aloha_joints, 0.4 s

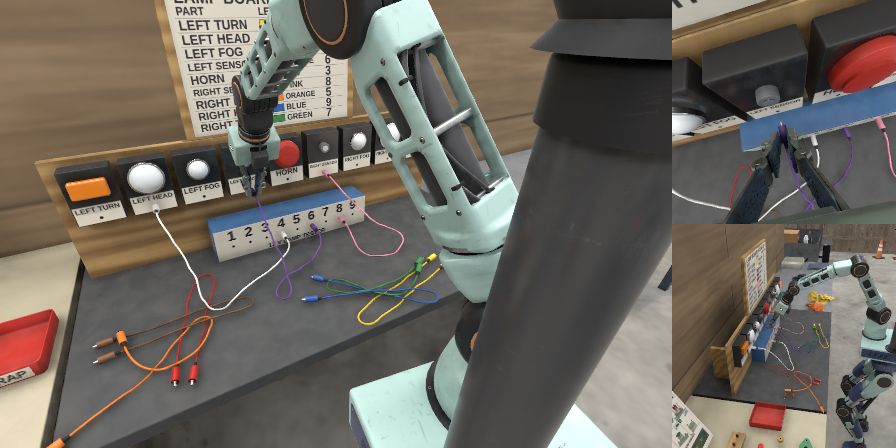R joints -44 28 -29 93 12 33 5, 638 213 203, 49 7 -87, 14 -99 0, 13. Torso joints 360. Base. Camera -158 268 558, 81 -28 -52, -33 -94 -1
[-0.771, 0.491, -0.510, 1.626, 0.214, 0.579, 0.081, 0.09, 0.360, 0.000, 0.000, 0.000]

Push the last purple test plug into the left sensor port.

[-0.747, 0.510, -0.493, 1.602, 0.229, 0.574, 0.065, 0.00, 0.360, 0.000, 0.000, 0.000]
